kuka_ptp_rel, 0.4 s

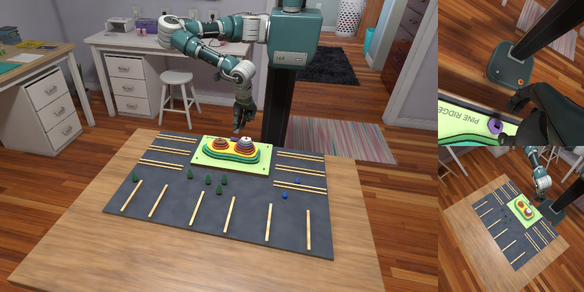R joints 100 53 -113 126 96 -74 -96, 380 -151 80, 44 -10 -89, -86 23 -45, 37, tips 15 22 124, 24 73 125, 6 74 125, -10 40 66, -22 39 59. Torso joints 614. Camera 1282 -30 667, -78 -17 -60, -21 98 0

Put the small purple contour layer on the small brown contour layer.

PTP_REL {A1 -1.19, A2 -0.47, A3 -0.31, A4 -1.69, A5 -0.32, A6 0.38, A7 -1.18}
GRIP(35.9)
SET_thumb({thumb_x 0.0, thumb_y -0.3, thumb_z -0.1})
SET_index({index_x 0.5, index_y 0.5, index_z 0.0})
SET_middle({middle_x 0.0, middle_y -2.6, middle_z 0.0})
SET_ring({ring_x 1.0, ring_y -0.1, ring_z -0.8})
